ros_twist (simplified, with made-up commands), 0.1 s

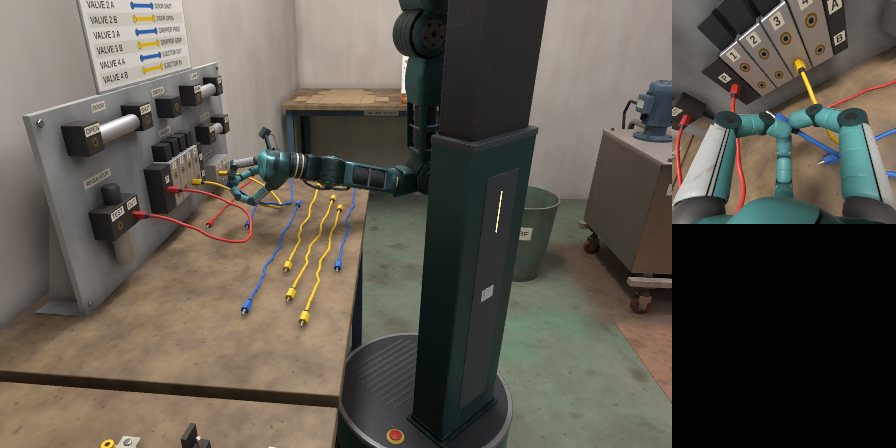R 287 416 921, 63 69 -35, 14 -55 -82, 5, tips 0 0 129, 13 8 137, -14 8 137. Base. Camera -690 864 1290, 71 -56 -42, -62 -78 -2

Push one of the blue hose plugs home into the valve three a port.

twist: {linear: {x: -0.044, y: 0.001, z: -0.033}, angular: {x: 0.05, y: 0.00, z: 0.73}}
gripper: {position: 0.000}
thumb: {thumb_x: 0.000, thumb_y: 0.000, thumb_z: 0.000}
index: {index_x: 0.000, index_y: 0.000, index_z: 0.000}
middle: {middle_x: 0.000, middle_y: 0.000, middle_z: 0.000}
cmd_vel: {linear: {x: 0.000, y: 0.000}, angular: {z: 0.00}}
